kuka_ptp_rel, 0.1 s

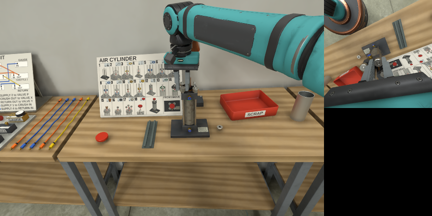R joints -19 -6 94 0 92 43, 560 168 226, 0 0 -100, 42 91 0, 22. Base. Camera -18 317 539, 83 -10 -56, -17 -98 -9

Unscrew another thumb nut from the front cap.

PTP_REL {A1 0.03, A2 0.01, A3 -0.02, A4 0.20, A5 0.06, A6 5.19}
GRIP(12.4)
